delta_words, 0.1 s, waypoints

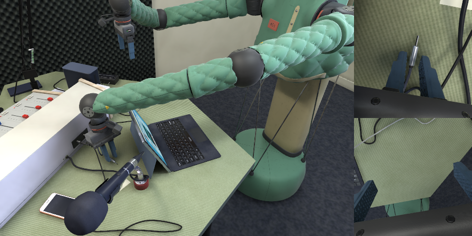R -219 464 1083, 0 100 0, -50 0 87, 110. L -244 702 678, 17 97 -15, -69 0 -72, 19. Camera 725, 0 61 79, 100 0 0

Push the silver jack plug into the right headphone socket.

R up 1 tipaway 0 L right 2 down 10 tipaway 0
